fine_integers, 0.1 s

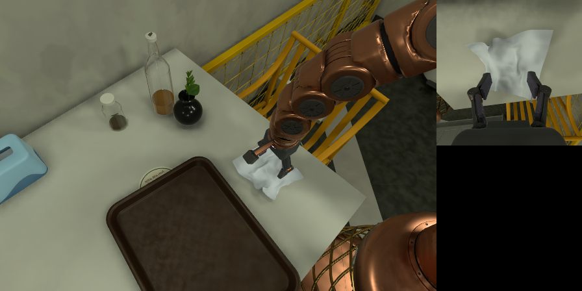R 483 85 52, 0 0 -100, 99 -15 0, 70. Camera 349 450 718, 35 -38 -86, -70 -71 4
48252,8473,5161,23828,20410,-26,6981

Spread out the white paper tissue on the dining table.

48166,8690,3052,23569,20777,8,6983
